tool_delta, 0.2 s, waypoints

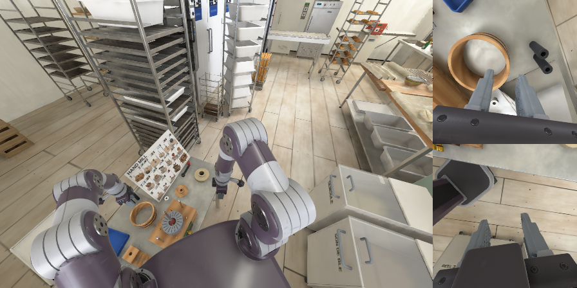R 23 726 336, -3 100 0, 5 0 100, 50. L -486 826 325, 3 100 0, -45 2 89, 36. Base. Camera 976, 0 73 68, 100 0 0

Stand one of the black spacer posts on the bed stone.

R450534478500497501500 L528544510498502484500 B500500500
